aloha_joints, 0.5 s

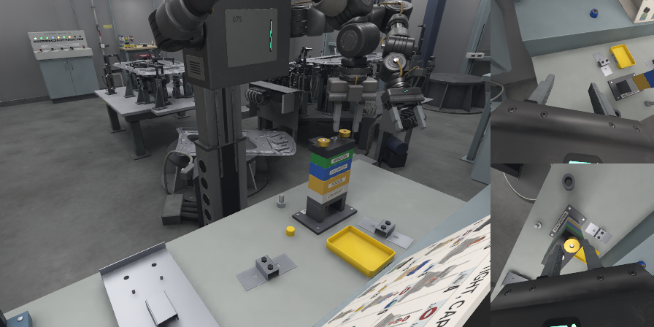R joints 116 -4 -125 88 -54 28 -136, 535 -35 265, 0 0 -100, 67 74 0, 38. L joints 94 55 -116 117 -25 -27 -73, 582 235 218, 62 -36 -70, -50 -86 0, 66. Torso joints 893. Base. Camera 953 -681 528, -71 54 -45, 61 79 -2
[1.643, 0.959, -2.025, 2.049, -0.428, -0.464, -1.283, 0.60, 2.030, -0.068, -2.188, 1.528, -0.949, 0.487, -2.370, 0.35, 0.893, 0.000, 0.000, 0.000]

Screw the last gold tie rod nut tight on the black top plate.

[1.643, 0.959, -2.025, 2.049, -0.428, -0.465, -1.282, 0.60, 2.032, -0.084, -2.239, 1.538, -0.883, 0.485, -2.642, 0.35, 0.893, 0.000, 0.000, 0.000]
